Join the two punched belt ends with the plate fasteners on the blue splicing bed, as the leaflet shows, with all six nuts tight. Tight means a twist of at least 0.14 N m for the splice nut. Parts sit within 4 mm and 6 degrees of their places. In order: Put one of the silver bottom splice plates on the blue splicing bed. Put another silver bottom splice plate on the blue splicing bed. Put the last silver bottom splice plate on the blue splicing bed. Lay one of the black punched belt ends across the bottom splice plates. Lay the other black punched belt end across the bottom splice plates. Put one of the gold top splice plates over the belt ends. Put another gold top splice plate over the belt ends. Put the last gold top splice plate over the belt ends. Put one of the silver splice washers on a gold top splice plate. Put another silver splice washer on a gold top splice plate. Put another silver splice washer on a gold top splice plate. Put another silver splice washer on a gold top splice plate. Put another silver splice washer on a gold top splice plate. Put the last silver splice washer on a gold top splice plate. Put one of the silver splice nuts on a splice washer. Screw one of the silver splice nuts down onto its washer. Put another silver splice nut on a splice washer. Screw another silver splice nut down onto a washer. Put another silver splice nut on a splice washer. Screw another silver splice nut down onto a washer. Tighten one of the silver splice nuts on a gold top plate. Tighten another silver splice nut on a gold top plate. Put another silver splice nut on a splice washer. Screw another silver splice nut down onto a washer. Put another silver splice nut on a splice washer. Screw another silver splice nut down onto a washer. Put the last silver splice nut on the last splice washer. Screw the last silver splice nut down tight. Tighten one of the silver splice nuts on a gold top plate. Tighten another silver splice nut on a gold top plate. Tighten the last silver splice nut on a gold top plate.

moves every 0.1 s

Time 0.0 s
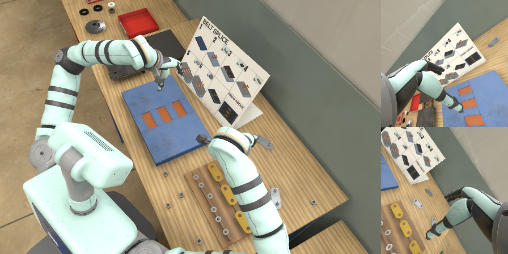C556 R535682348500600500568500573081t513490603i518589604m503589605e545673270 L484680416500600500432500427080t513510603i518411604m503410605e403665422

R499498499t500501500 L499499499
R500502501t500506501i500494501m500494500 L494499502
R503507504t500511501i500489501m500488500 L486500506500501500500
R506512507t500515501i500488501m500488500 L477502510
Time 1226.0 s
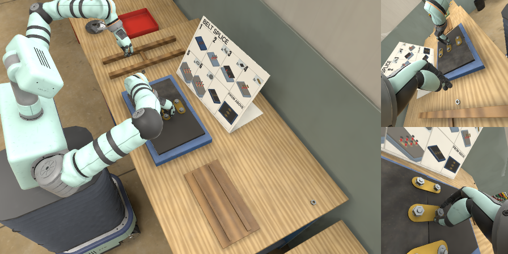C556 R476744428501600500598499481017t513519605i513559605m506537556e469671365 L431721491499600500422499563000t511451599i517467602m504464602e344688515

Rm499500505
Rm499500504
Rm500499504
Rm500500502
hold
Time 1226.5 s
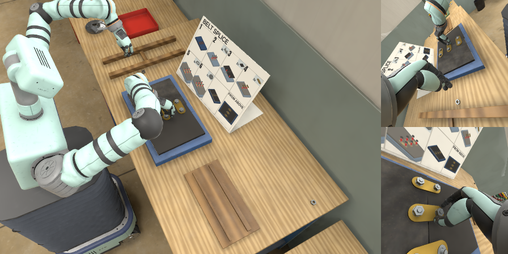C556 R476744428501600500598499481017t513519605i513560606m505537562e469671365 L431721491499600500422499563000t511451599i517467602m504464602e344688515

Rm500500501
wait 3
Lt502501501i500499501
Lt501512505i501486505m501503496
Lt499529508i500465507m502507480
Lt500547506i499452503m501503467
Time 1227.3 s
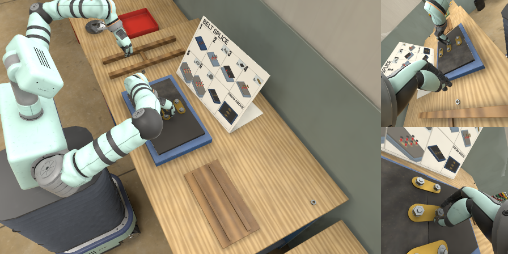C556 R476744428501600500598499481017t513519605i513560606m505536562e469671365 L431721491499600500422499563000t511454600i517464603m504467596e344688515

Lt499549505i498452503m500498467
Lt499538501i496472496m501494478
Lt501522497i497486496
Lt502513497
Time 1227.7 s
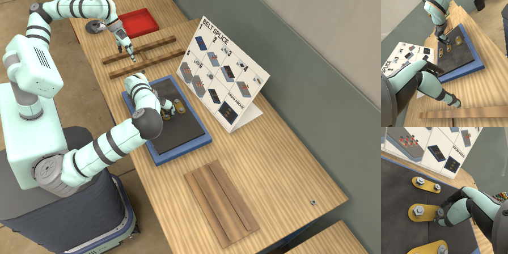C556 R476744428501600500598499481017t513519605i513560606m505536562e469671365 L431721491499600500422499563053t512504605i513413605m505464563e344688515

Lm500499499
R499496498 L500499499500499500500t500496500i499505501
R499491498 L500500499500498500500t500488501i500511501
R499485497500499500500 L500500500500497500500t500485501i500512501
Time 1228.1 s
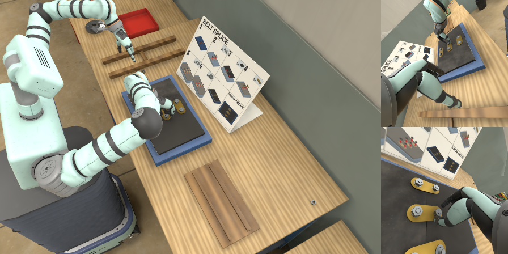C556 R476742427500600500598499481017t513519605i513560606m505536562e468670365 L431721491499600500421499561045t513501605i513422607m505464563e343688515

R499479493500495500500 L501501501500495500500t500488500i500508499
R500479488500491500500 L502502501501493500500t500490500i500507499
R501484483500488500500 L503503501501492499500t500489500i500509500
R501489480500485500500 L503504502500492499500t500489500i500511500
